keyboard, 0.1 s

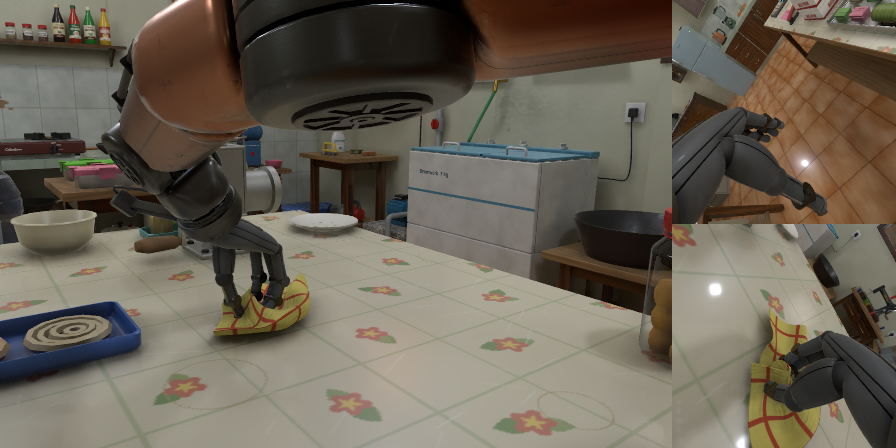R -98 218 571, 1 100 0, 63 -1 78, 11, tips 13 29 104, 17 50 104, 3 55 105, -10 50 102. L -58 -11 -228, 0 100 0, 82 0 57, 81, tips 13 10 103, 18 -89 104, 3 -89 105, -11 -90 102. Camera 232, 0 21 98, 100 -1 0

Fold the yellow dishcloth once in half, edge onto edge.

R> z6 thumb 1 -7 0 index 0 5 0 middle 0 7 1 ring 0 5 0
